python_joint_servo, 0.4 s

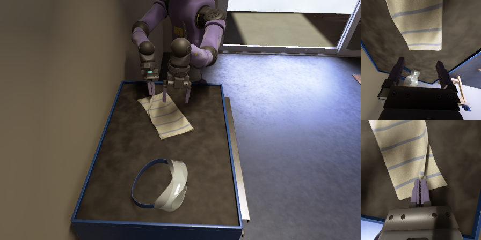R joints 77 -9 -74 61 -119 62 8, 431 183 997, 30 50 -81, 86 -51 0, 2. L joints 73 35 -12 59 26 -113 41, 462 365 1082, 23 11 -97, -79 60 -12, 68. Torso joints 406. Camera 956 910 1640, -51 -54 -67, -73 68 1
right.servo_j([1.336, -0.154, -1.291, 1.072, -2.078, 1.079, 0.141])
right.gripper.move(0.002)
left.servo_j([1.280, 0.613, -0.217, 1.031, 0.449, -1.968, 0.720])
left.gripper.move(0.068)
torso.move(0.406)

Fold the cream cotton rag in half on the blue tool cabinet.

right.servo_j([1.351, -0.142, -1.257, 0.958, -2.011, 1.055, -0.001])
